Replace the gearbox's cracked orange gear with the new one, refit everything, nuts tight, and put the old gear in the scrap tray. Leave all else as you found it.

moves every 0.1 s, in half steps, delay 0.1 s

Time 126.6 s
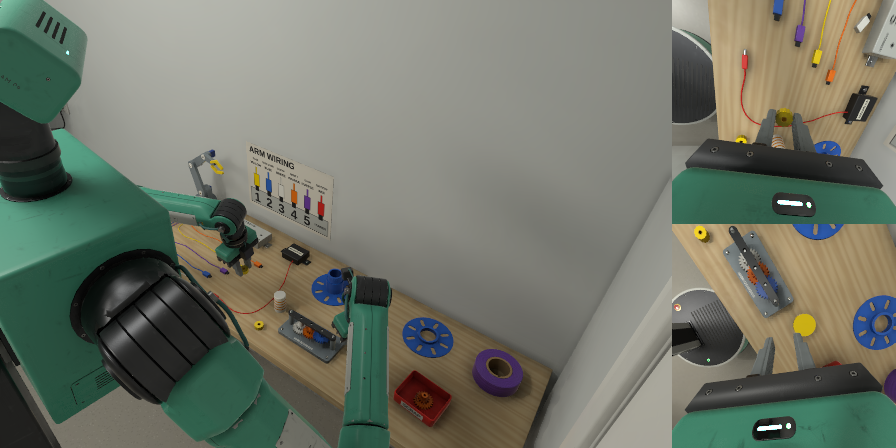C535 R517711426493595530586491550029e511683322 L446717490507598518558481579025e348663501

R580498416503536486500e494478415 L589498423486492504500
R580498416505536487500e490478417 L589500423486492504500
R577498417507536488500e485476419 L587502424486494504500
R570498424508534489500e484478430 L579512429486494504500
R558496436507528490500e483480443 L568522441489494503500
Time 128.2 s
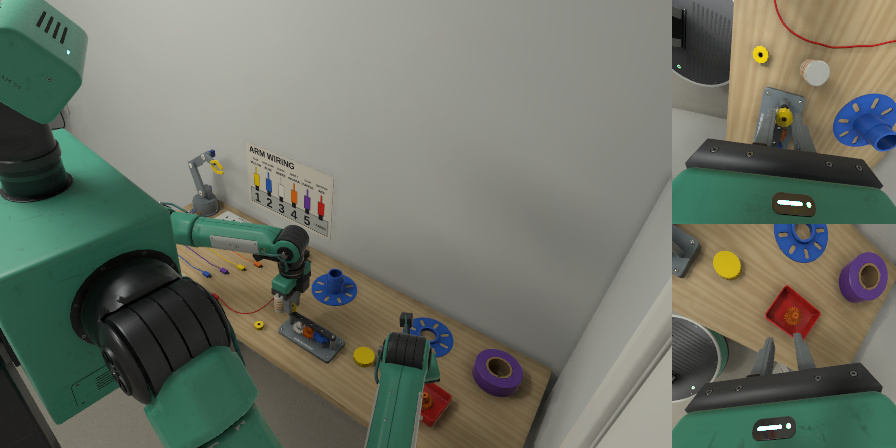C535 R547710396522591535596474506029e506673289 L479722462500600501552499586025e389675486

hold
hold
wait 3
L497500501
L497502501499500502500
L497506501
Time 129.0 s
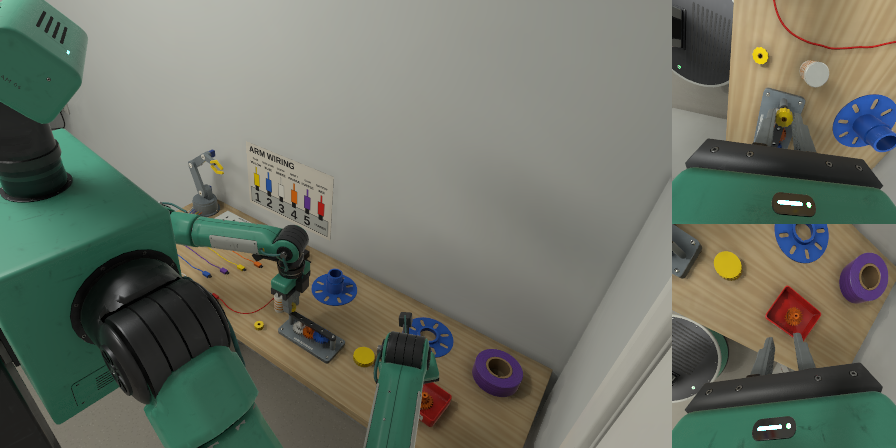C535 R547710396522591535596474506029e506674290 L479722463500600501552499586025e388675486

L497508501
L496508500498500499500
L496504500498508499500
L497502501498548499500
L497500501500594500500
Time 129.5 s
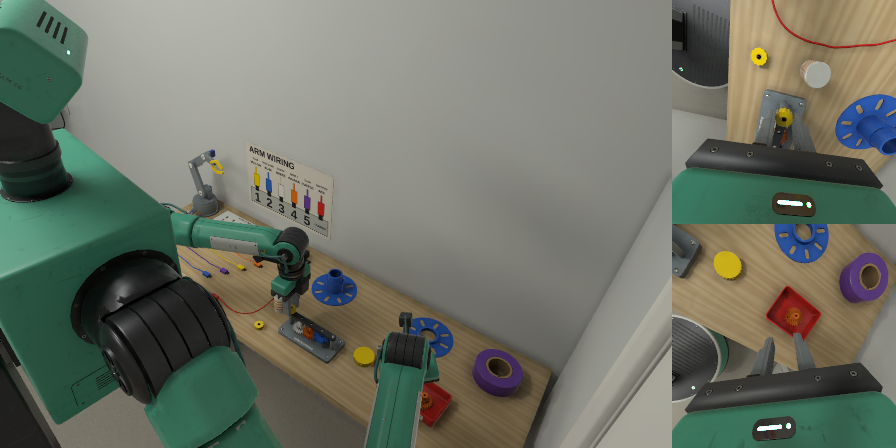C535 R547710396522591535597474506029e506674290 L479724463500600500556500583025e388675486

L497500501500620500500
R497498501 L497500501500624500500
L497500501500624500500
L497500501498626499500
L497500501498626499500
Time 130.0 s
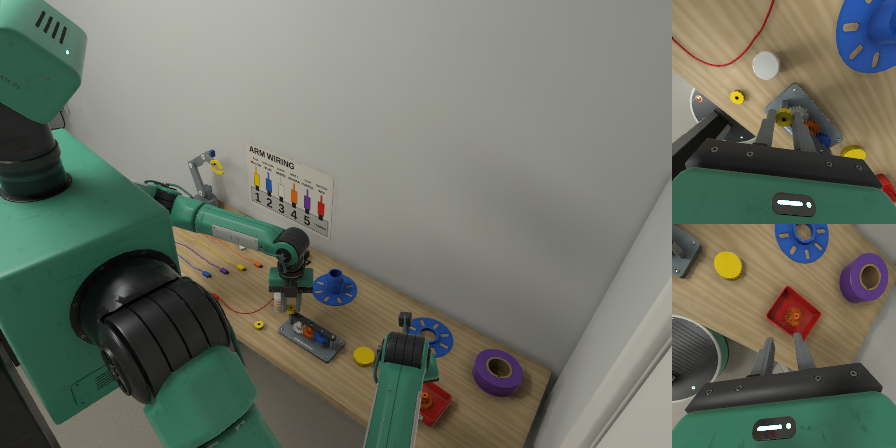C535 R546710396522591535596474506029e506674290 L479724463500600500600500491025e391665494

L497500501500624500500
L497500501500624500500
L497500501498624499500
L497500501498624499500
L498500499498626499500
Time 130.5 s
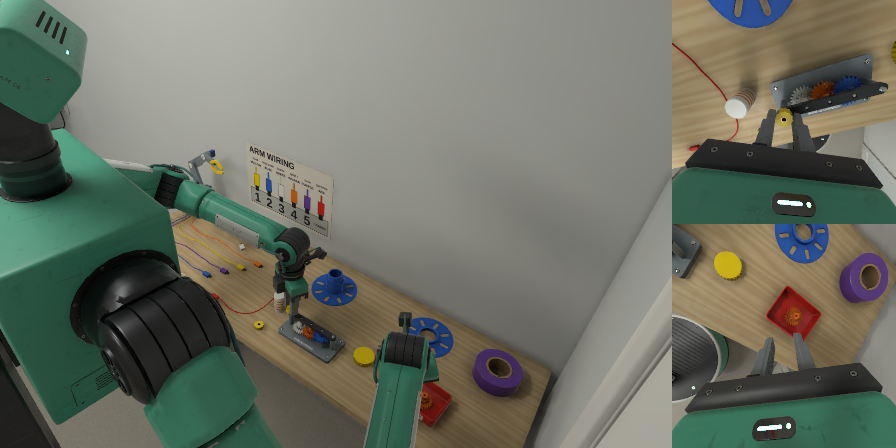C535 R547710396522591535596474506029e506674290 L479724463500600500535500406025e395655501

L498500499498624499500
L498500499498624499500
L498500499498624499500
L498500499498626499500
L498500499497626501500
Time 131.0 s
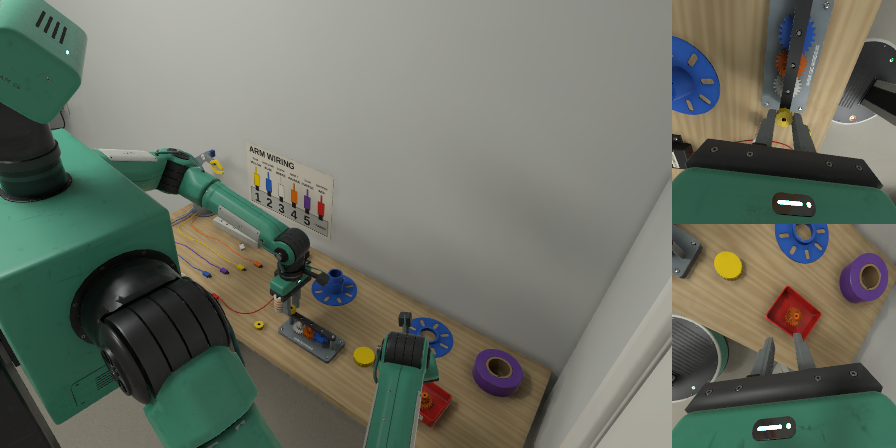C535 R546710396522591535596474506029e506674290 L479724463500600500431500428025e399646504

L498500499497626501500
L498500499497624501500
L498500499500624500500
L498500499500624500500
L498500499500616500500
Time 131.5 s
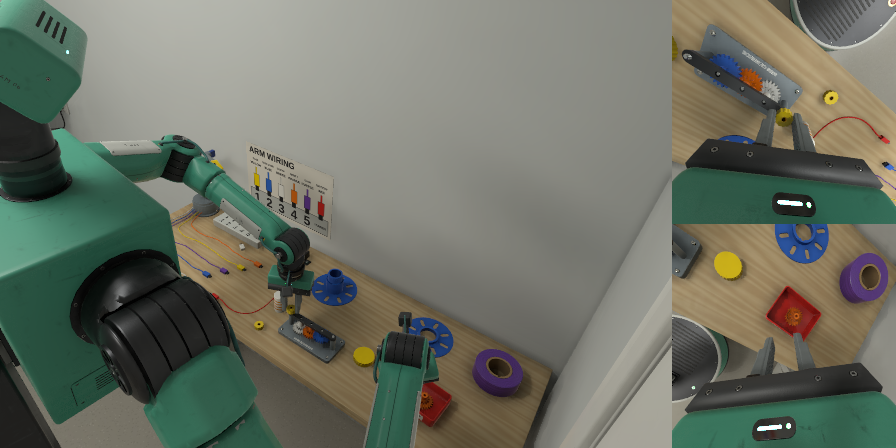C535 R546710396522591535596474506029e506674290 L479725462500600500405500532025e403637506

L498500499500576500500
hold
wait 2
L498496499
L498494499500500500500
L498492499
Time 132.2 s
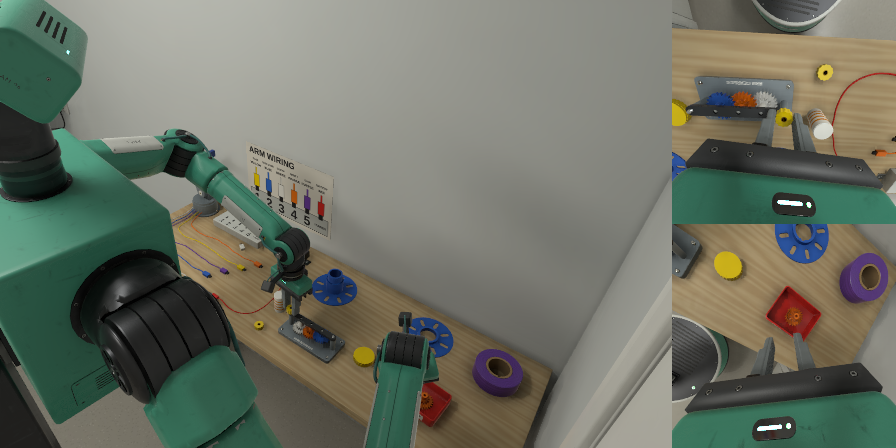C535 R547710396522591535596474506029e506674290 L479725462500600500428500569025e405634507

hold
hold
L498496499
L498498499500500500515
L498498499500500500508
hold
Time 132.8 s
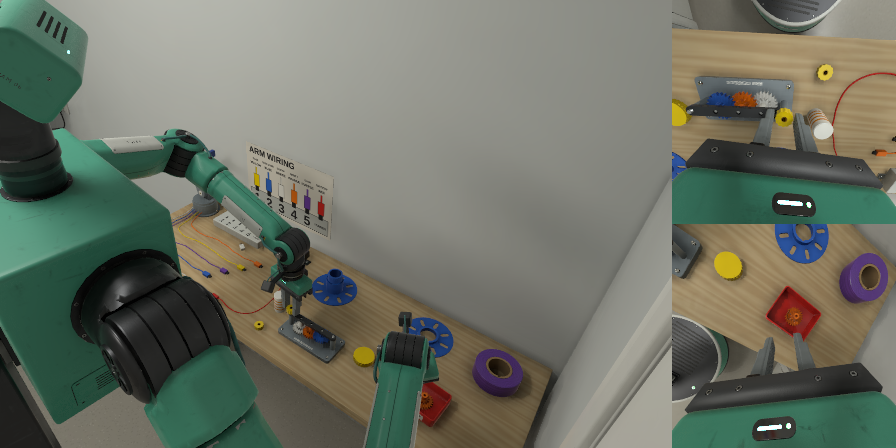C535 R546710396522591535596474506029e506673289 L479724462500600500428500570039e405634507

hold
L497500501500492500500
L497500501500450500500
L497498501500404500500
L496498500500380500500
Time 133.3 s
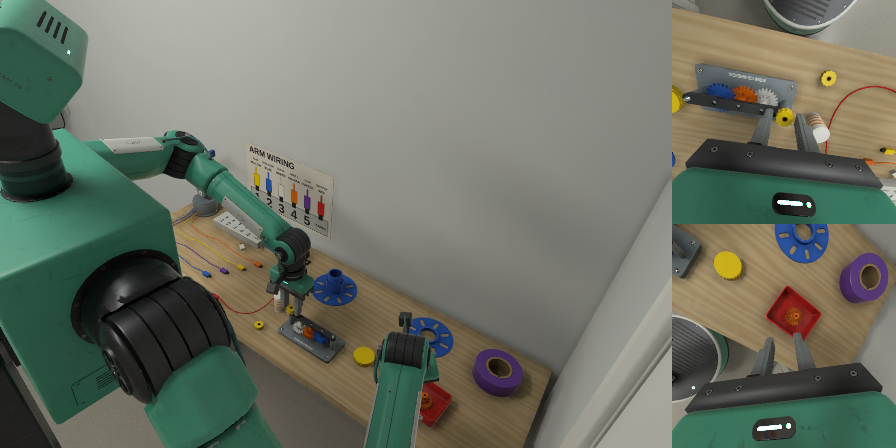C535 R547710396522591535596474506029e506673289 L479725462500600500414500551033e404635506

L496498500500376500500
L497500501502376501500e489526494
L497500501502376501500
L500498500503376499500
L496498498501376498500
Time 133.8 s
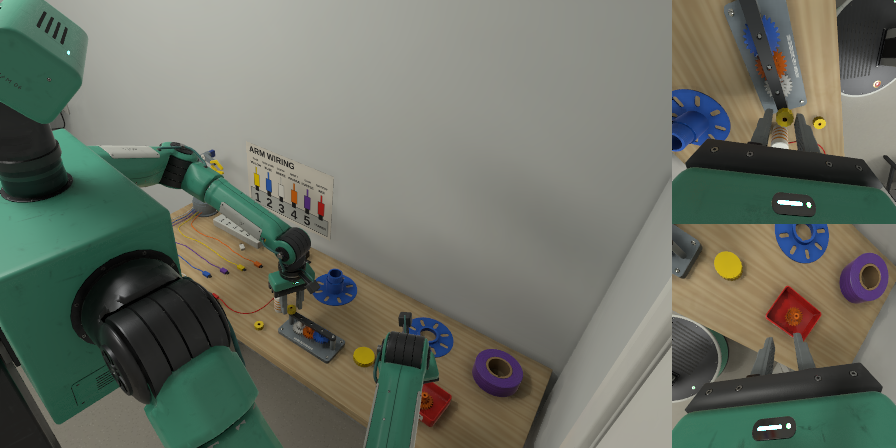C535 R547710396522591535597474506029e506674289 L479725463499600500417499444033e401642505

L496498500501376498500
L496500500500376500500
L497500501502376501500
L497498501502376501500
L498498499500376500500
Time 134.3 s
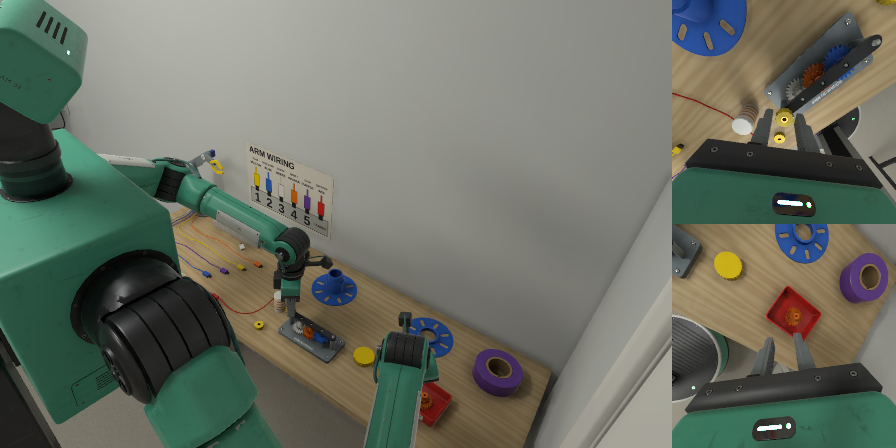C535 R546710396522591535596474506029e506674289 L479724463499600500514500401033e396651503

L497500501501376498500
L497500501502376501500
L496498498502376501500
L498498499502376501500
L498500499502382501500
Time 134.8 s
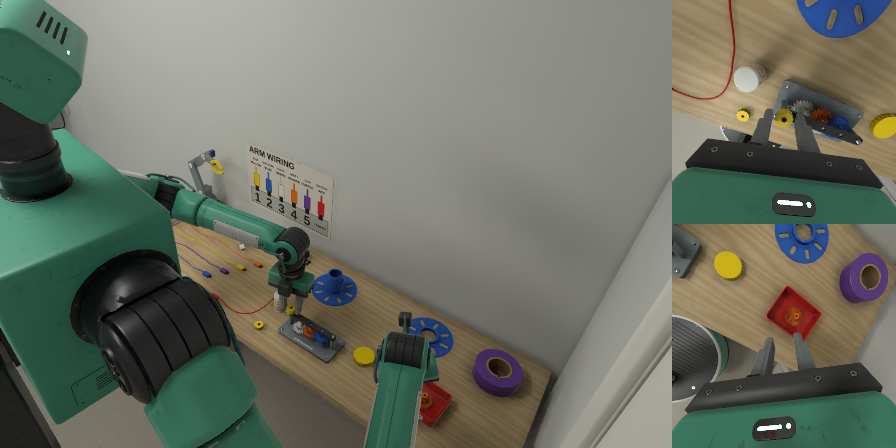C535 R547710396522591535596474506029e506674289 L478724463500600500595500469033e392661497

L497500501500416500500
L496498500501458498479
L497498501501486498500
L498498499500496500500
hold
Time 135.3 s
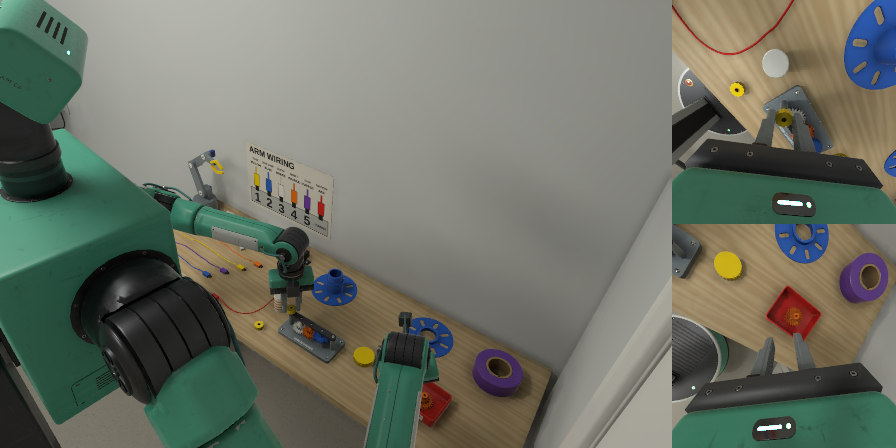C535 R547710396522591535596474506029e506674290 L479724463500600500598500520025e390667493

hold
hold
L498500499500550500500
L498500499500600500500
L498500499500624500500
L497500501500624500500
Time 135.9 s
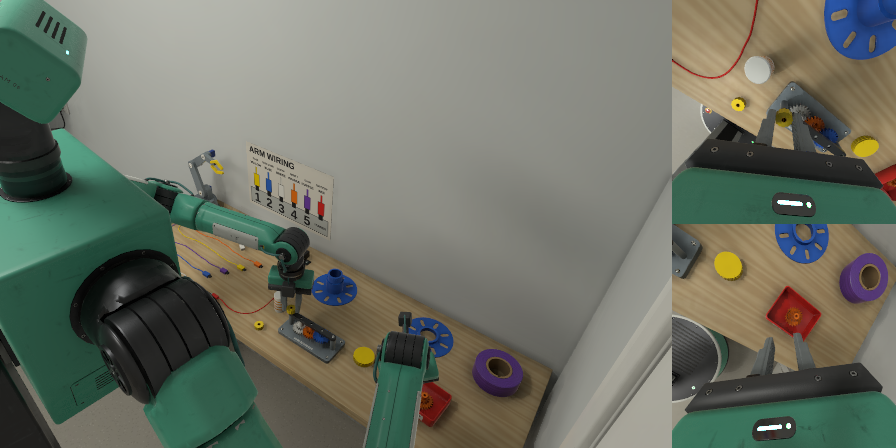C535 R546710396522591535596474506029e506674290 L479724463500600500597500475025e392664495

L496500500498624499500
L496500500498624499500
L496500500500624500500
L496500500500624500500
L496500500498626499500
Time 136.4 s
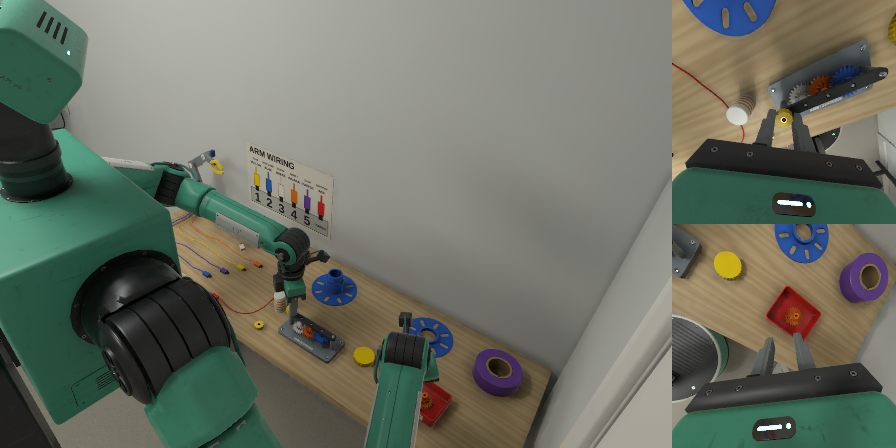C535 R547710396522591535596474506029e506674290 L479724463500600500520500402025e395654501

L496500500498624499500
L496500500499624502500
L495500502499624502500
L495500502500624500500
L496500503500624500500
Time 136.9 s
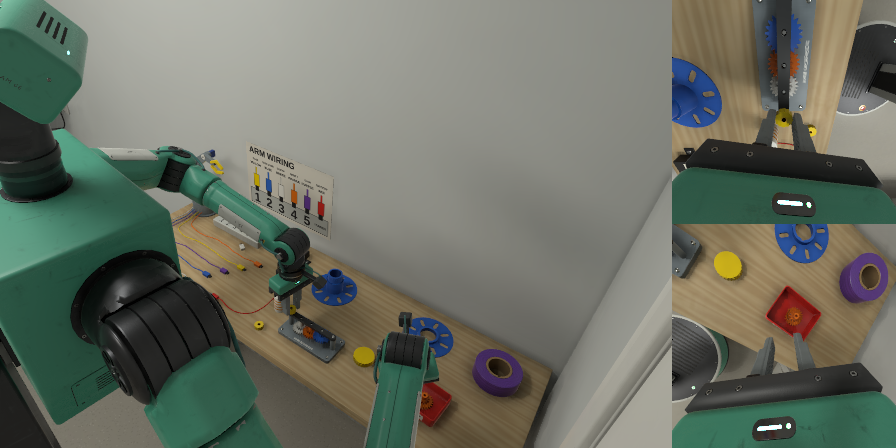C535 R547710396522591535596474506029e506674290 L479725462500600500420500439025e399644505

L496500503499626502500
L496500503499624502500
L496500503500624500500
L496500503500624500500
L496500503500624500500
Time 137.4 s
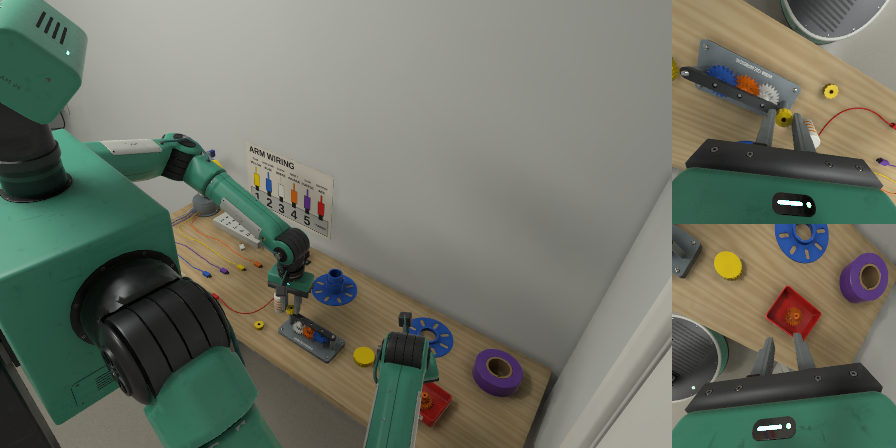C535 R547710396522591535596474506029e506674290 L478725462500600500411500546025e403636507

L497500501500616500500
L497500501500574500500
L497500501500530500500
hold
hold
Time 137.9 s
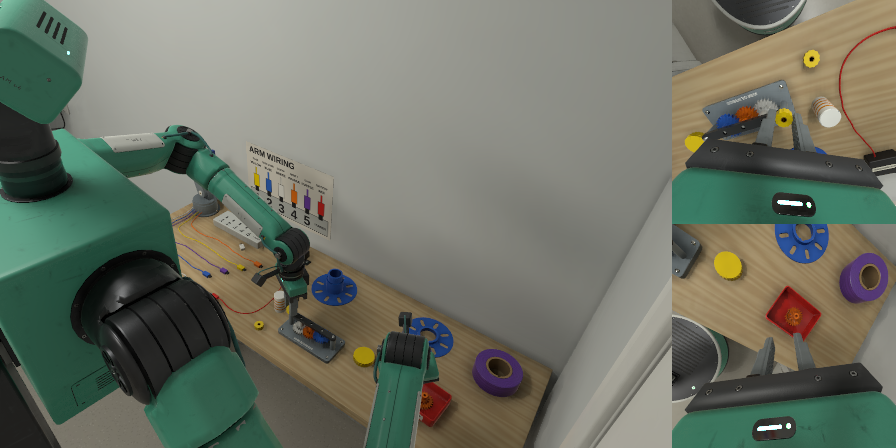C535 R547710396522591535596474506029e506674290 L478725462500600500459500591025e406631507

L497500501500500500515
L497500501500500500508
hold
hold
L498496499500492500500
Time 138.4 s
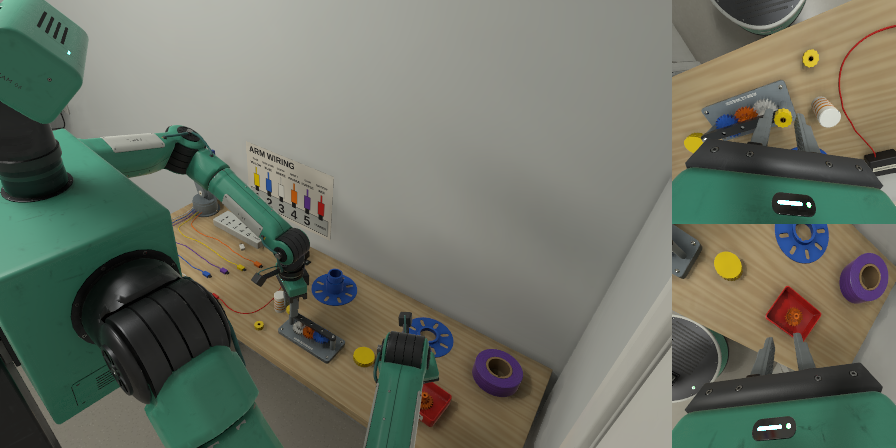C535 R547710396522591535596474506029e506674290 L478725463500600500459500591033e406631507

L498498499500450500500e501504498
L498498499500404500500
L497498501500380500500
L497498501500376500500
L497500501502376501500
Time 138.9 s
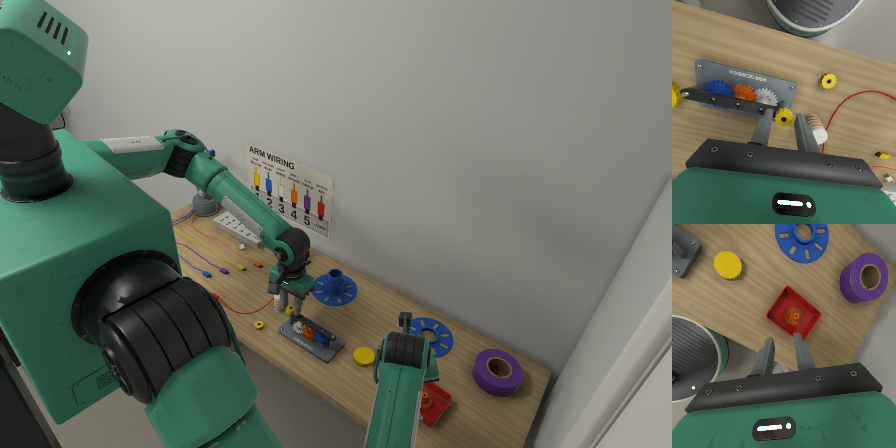C535 R547710396522591535597474506029e506674289 L478725463499600499411500545033e404634507

L498498499503376499500
L498498499503376499500
L497498501500376500500
L497500501500376500500
L497500501501376498500
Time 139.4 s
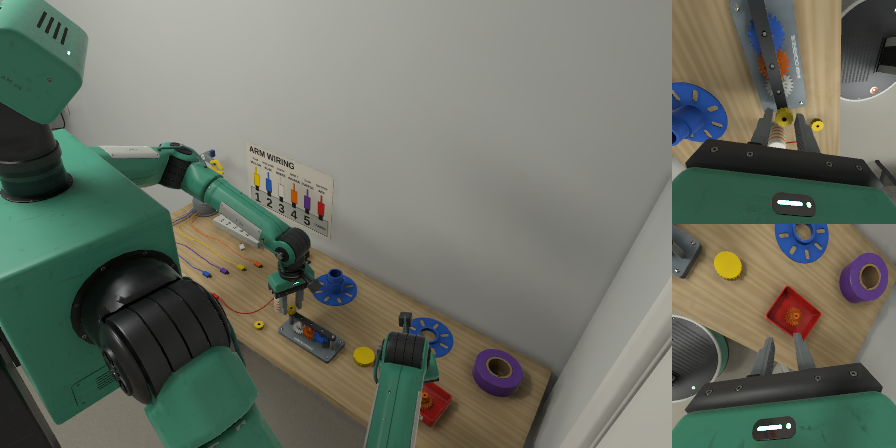C535 R547710396522591535596474506029e506674289 L478725463499600499421499439033e401642505

L498498499503376499500
L496498498502376501500
L496500498500376500500
L497500501501374498500
L497498501502376501500
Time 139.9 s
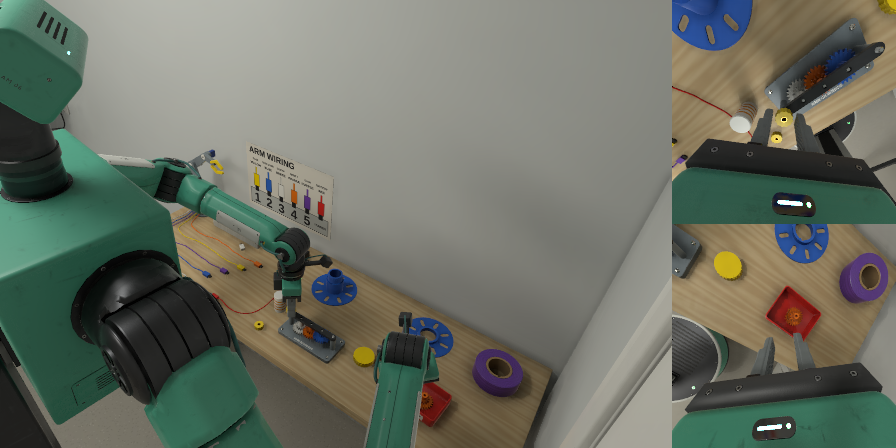C535 R547710396522591535597474506029e506674289 L479725463500600499520499402033e396651502

L497498501502376501500
L498500499502376501500
L498500499500376500500
L498498499501376498500
L497498501503382499500
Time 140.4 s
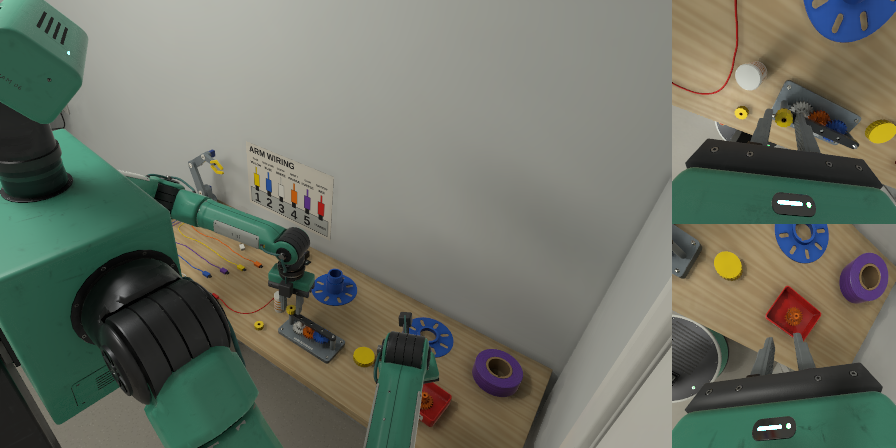C535 R547710396522591535597474506029e506674290 L479725463500600499597500476033e392662497

L496500498502418501500
L498500499500458500479
L497498501500484500500
L497498501
hold
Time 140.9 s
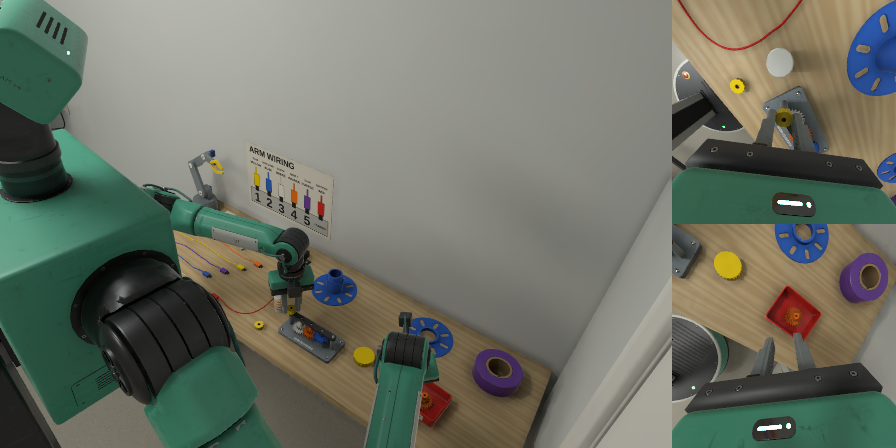C535 R547710396522591535596474506029e506674290 L479725463500600500596500527024e390668493

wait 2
L497498501500550500500
L497498501500600500500
L497498501500624500500
L497498501500626500500
L497498501500624500500
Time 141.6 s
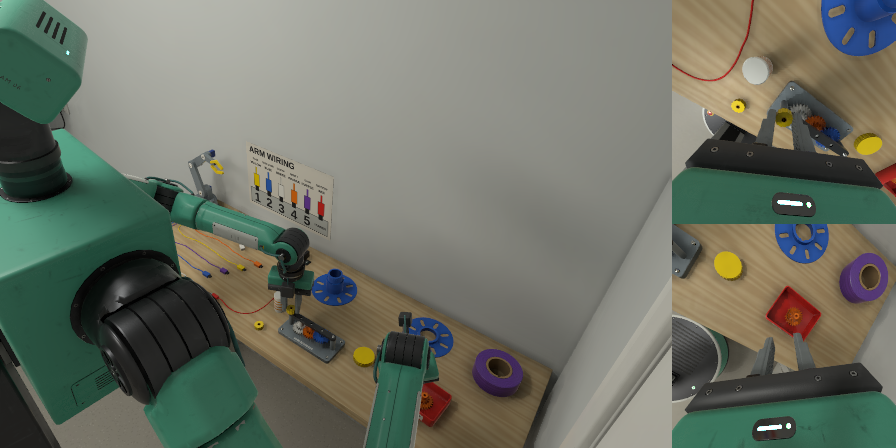C535 R546710396522591535596474506029e506674290 L479725463500600500596500471024e392662497

L497498501500624500500
L497498501500626500500
L497498501500626500500
L497498501500624500500
L497498501500624500500
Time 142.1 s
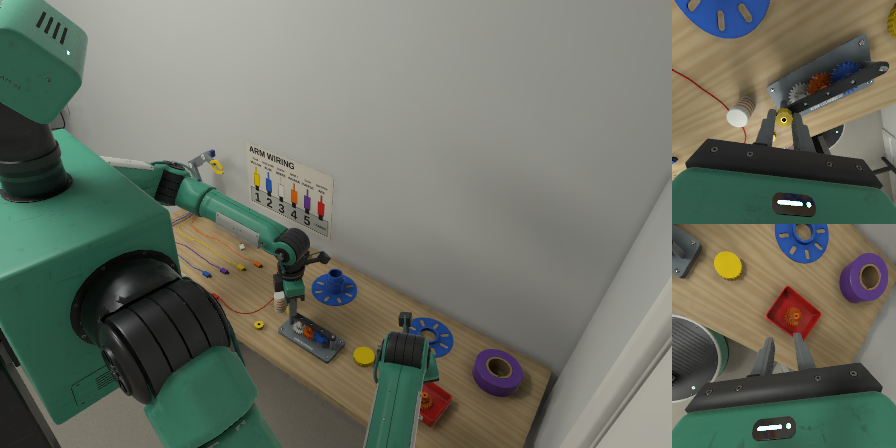C535 R547710396522591535596474506029e506674290 L479725463500600500515500401024e396652502

L497498501500624500500
L497498501498624499500
L497498501498624499500
L497498501500624500500e520462509
L497498501500626500500
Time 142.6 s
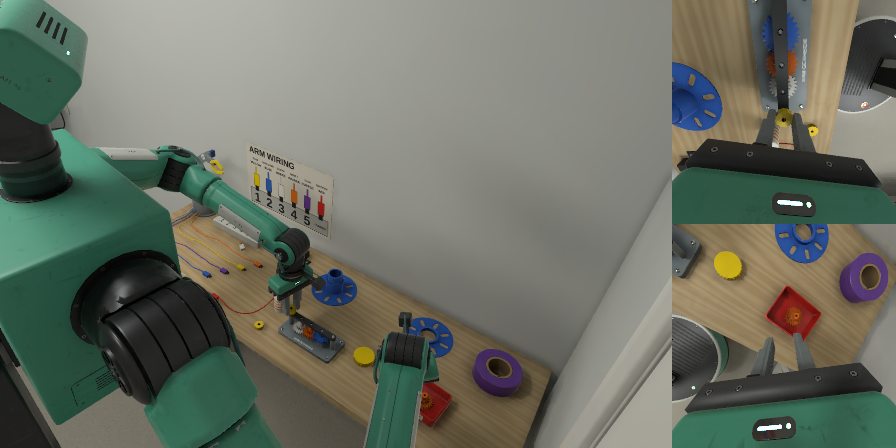C535 R547710396522591535596474506029e506674290 L479725462500600500425500434024e400643505

L497498501500624500500
L497498501500624500500
L497498501500624500500
L497498501500626500500
L497498501500624500500
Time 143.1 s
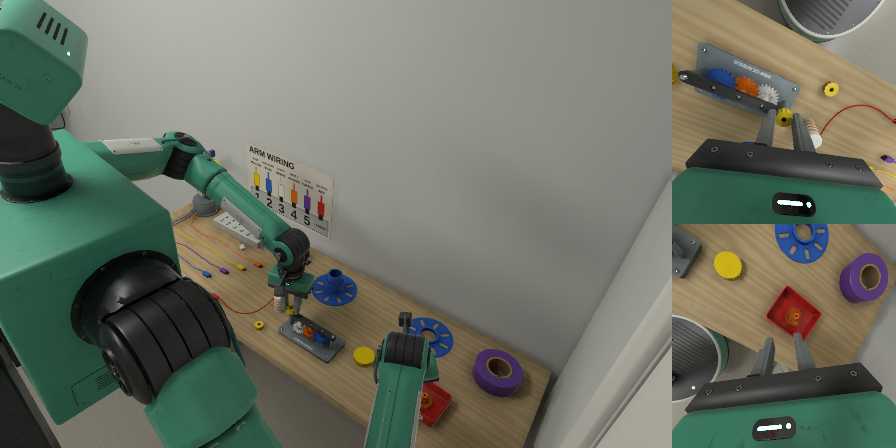C535 R547710396522591535596474506029e506674290 L479725462500600500413500549024e404635507

L496498500500624500500
L496498500500616500500
L496498500500576500500
L496498500500530500500
hold
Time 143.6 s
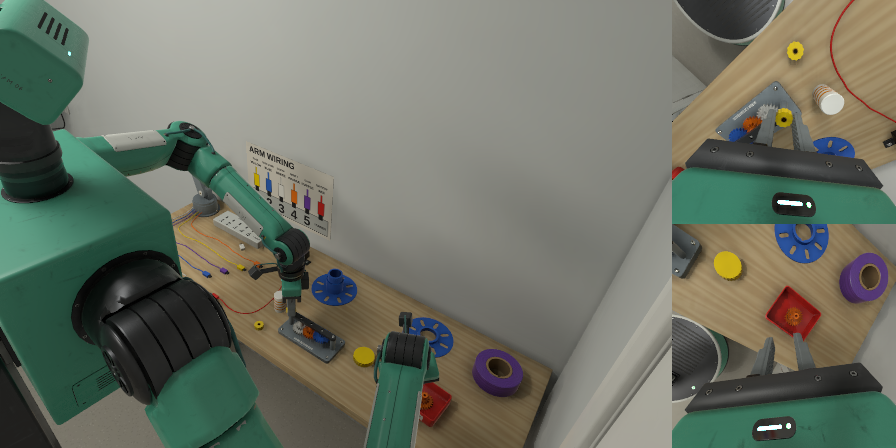C535 R547710396522591535597474506029e506674290 L478725462500600500493500600024e407629507

hold
L497498501500500500515
L497498501500500500509
hold
hold
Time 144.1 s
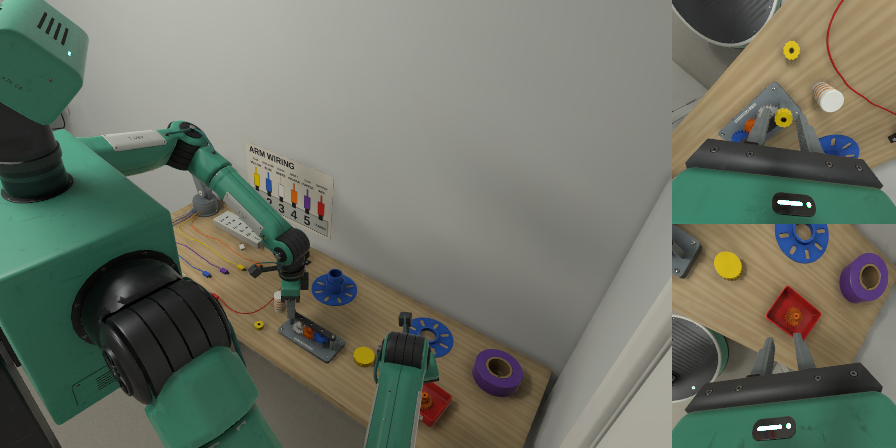C535 R546710396522591535596474506029e506674289 L478725463500600500496500600034e408629507

L498498499500490500500
L496498498500450500500
L496500500500404500500
L497500501500382500500
L497498501500376500500
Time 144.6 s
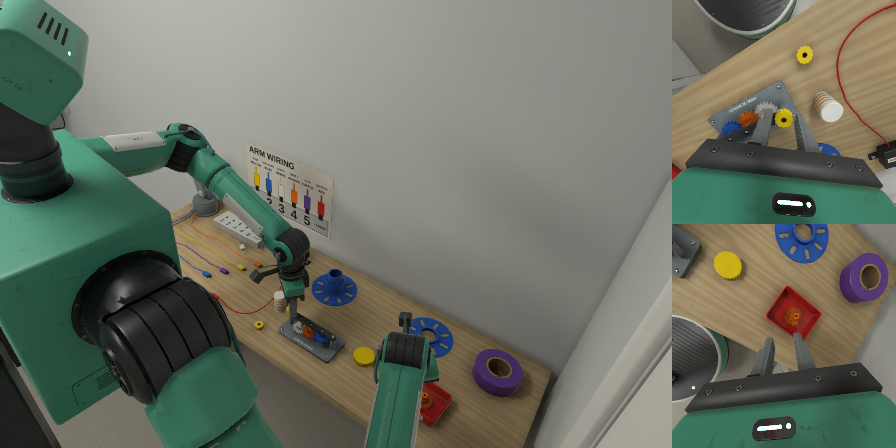C535 R547710396522591535597474506029e506674289 L478725462500600500462500593033e406631507

L498498499500376500500
L498498499502376501500
L498500499502376501500
L497500501500374500500e488524496
L497498501501376498500
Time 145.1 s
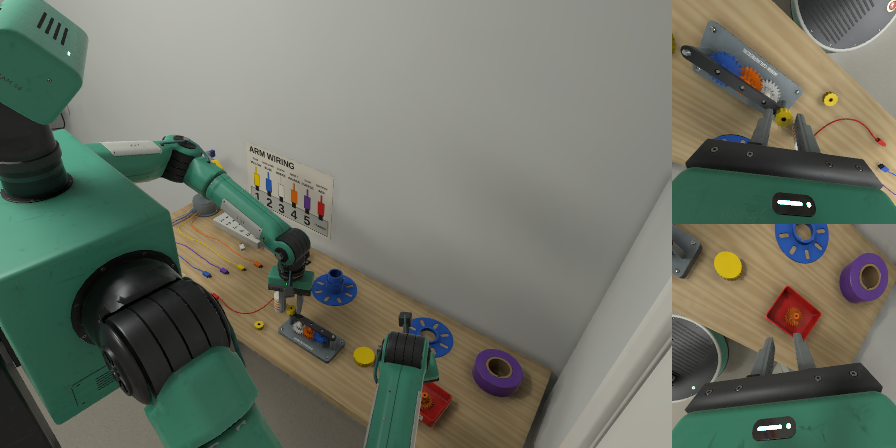C535 R547710396522591535596474506029e506674289 L478725462499600500400499506033e403638506

L497498501501376498500
L496498498500376500500
L496500498502376501500
L498498499502376501500
L498498499500376500500
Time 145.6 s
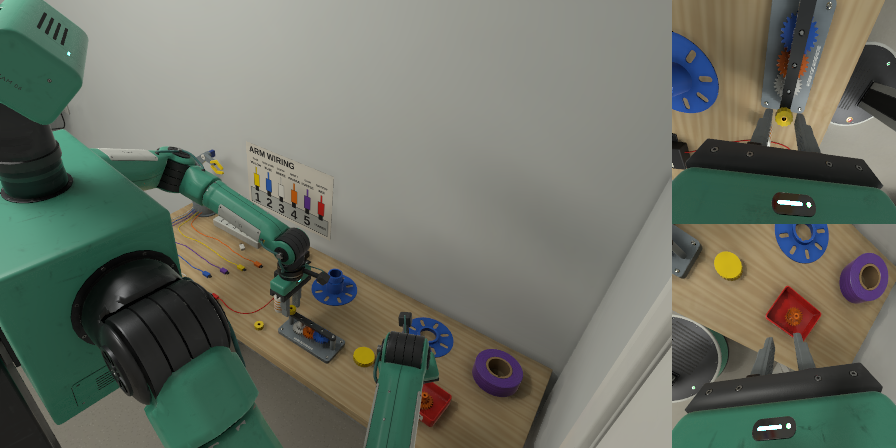C535 R546710396522591535596474506029e506674289 L478725463500600500451499413033e399646505

L497498501500376500500
L497500501502376501500
L497500501503376499500
L498500499503376499500
L498498499502376501500
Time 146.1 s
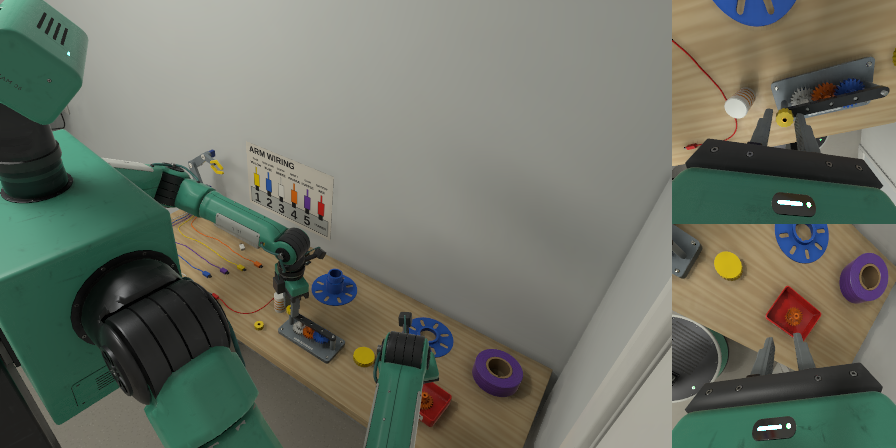C535 R547710396522591535596474506029e506674289 L479725463500600499557500418033e395655501

L498498499500376500500
L497500501500376500500
L496500500502376501500
L498498499502376501500
L498498499502382501500
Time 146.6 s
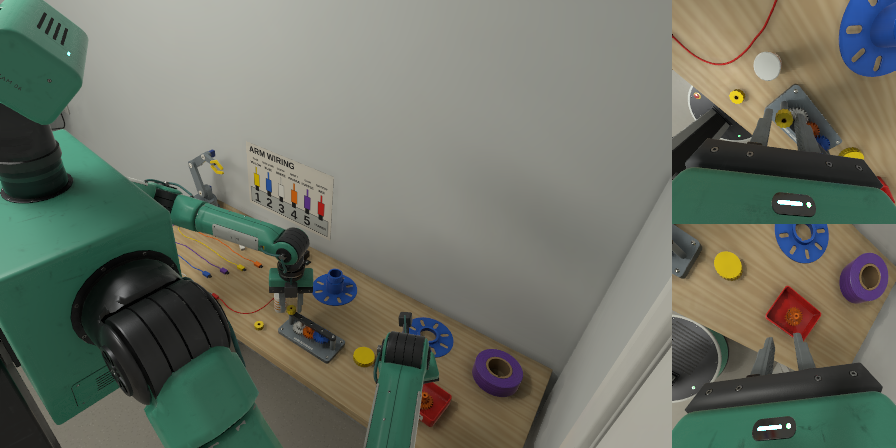C535 R547710396522591535596474506029e506674290 L478725463500600499599500516033e391666494

L497500501500418500500
L498500499500458500479
L498498499501484498500
hold
hold
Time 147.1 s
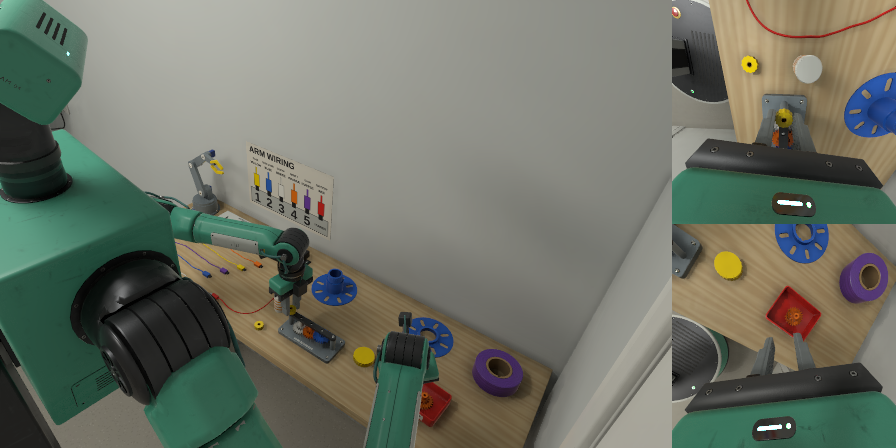C535 R546710396522591535596474506029e506674290 L478725463500600499570501571025e389672489

hold
hold
L498498499500550500500
L498498499500600500500
L498498499500624500500
L498498499500624500500
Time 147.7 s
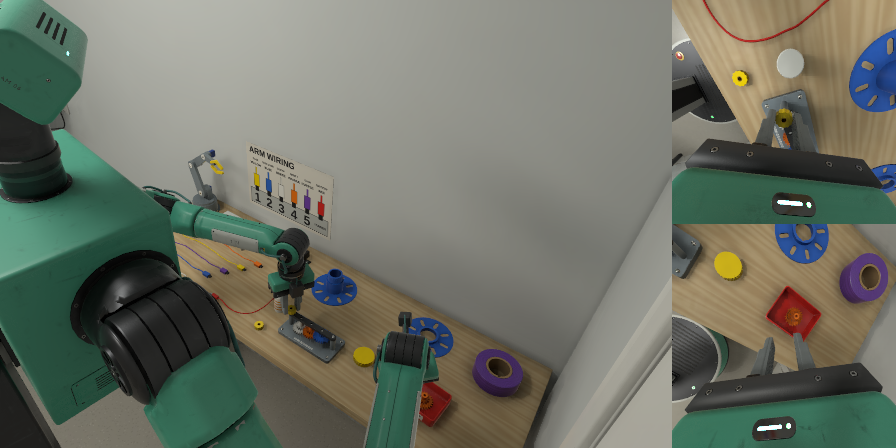C535 R546710396522591535596474506029e506674290 L479725463499600500594501534025e390669492

L498498499498624499500
L498498499498624499500
L497498501498626499500
L497498501498624499500
L496498500498624499500
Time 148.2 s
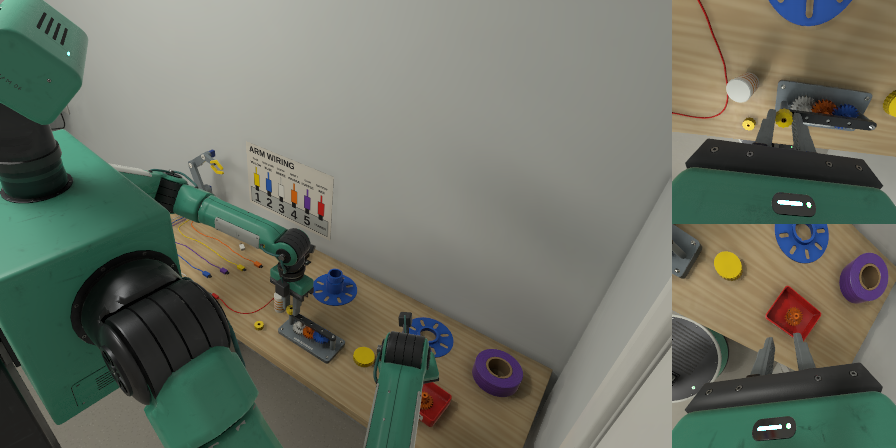C535 R547710396522591535596474506029e506674290 L479725463499600500571500429025e394658499

L496498500498624499500
L496498500498624499500
L496498500498624499500
L496498500497624501500
L497498501497624501500e519460510
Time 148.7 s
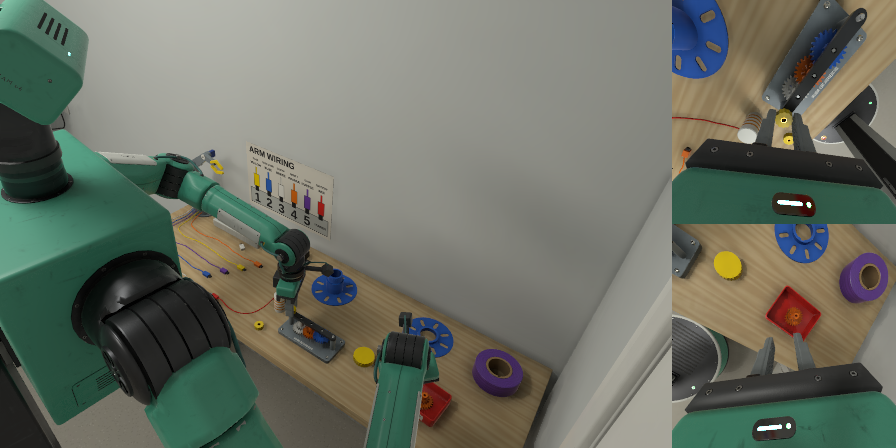C535 R547710396522591535596474506029e506674289 L479725462500600500467500405025e398649503

L497498501497624501500
L496498503497626501500
L496498503499626502500
L496498503500624500500
L496498503500624500500
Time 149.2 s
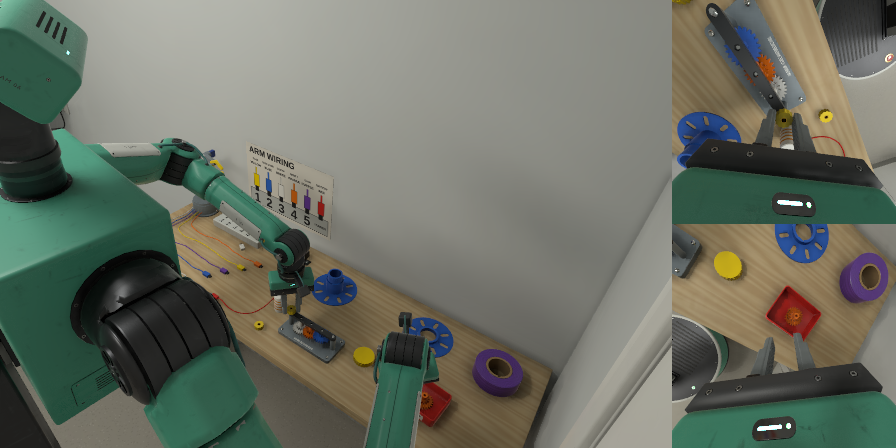C535 R547710396522591535596474506029e506674290 L479725462500600500401500489025e402639506

L496498503500624500500
L496498503500624500500
L497498501500624500500
L497498501500624500500
L497498501500624500500
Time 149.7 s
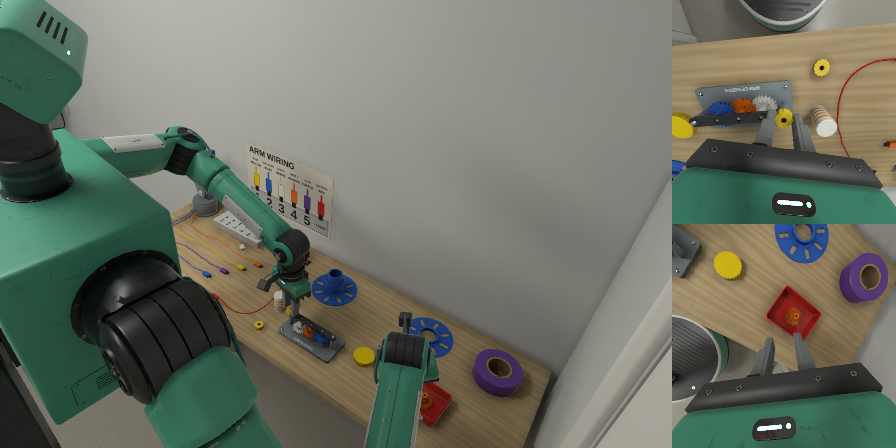C535 R547710396522591535596474506029e506674290 L478725462500600500447500585025e406632507

L497498501498624499500
L497498501498616499500
L497498501500574500500
L497498501500530500500
hold
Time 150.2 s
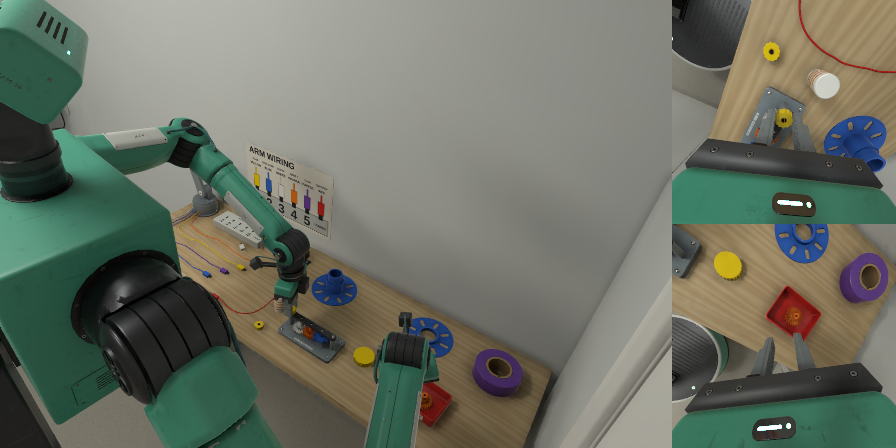C535 R547710396522591535596474506029e506674290 L478725463500600500532500595025e409626507

hold
L497498501500498500514
L497498501500498500508
hold
L498498499
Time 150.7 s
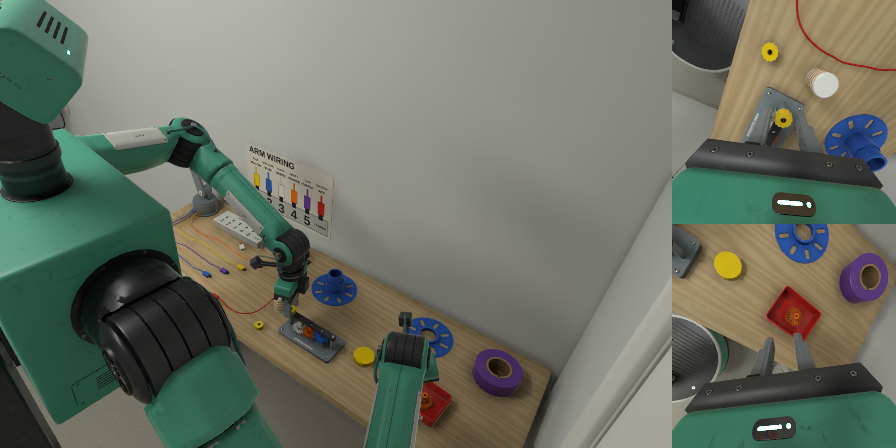C535 R547710396522591535596474506029e506674290 L478725463500600500532500595033e409626507

L498498499500492500500
L498498499500452500500
L498498499500410500500
L497498501500386500500
L496498500500380500500
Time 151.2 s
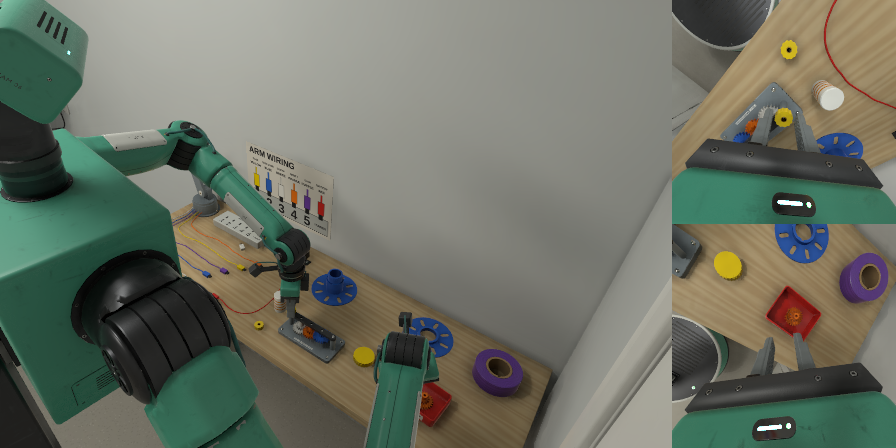C535 R547710396522591535596474506029e506674289 L479725463500600500490500599033e408628507

L496500500500380500500
L498498499500380500500
L498498499500382500500e493522496
L498498499502382501500
L497500501502380501500
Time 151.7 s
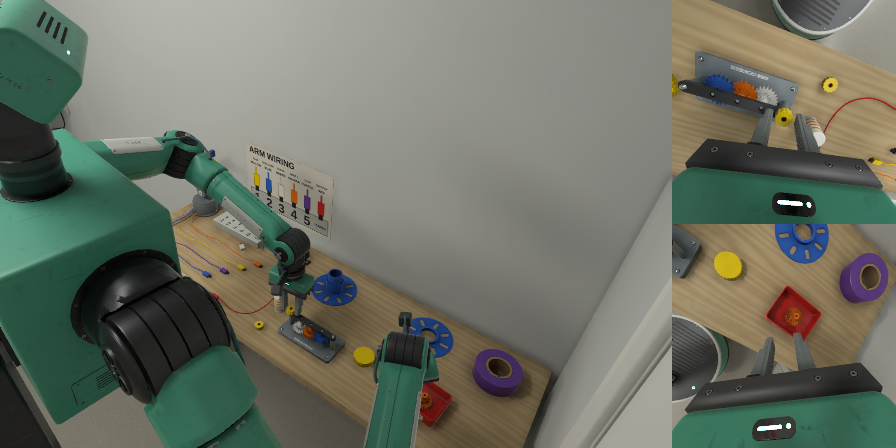C535 R547710396522591535596474506029e506674289 L478725463499600499408500538033e404635507

L497498501501380498500
L496498500501380498500
L496498498500380500500
L498500499502382501500
L498500499502382501500
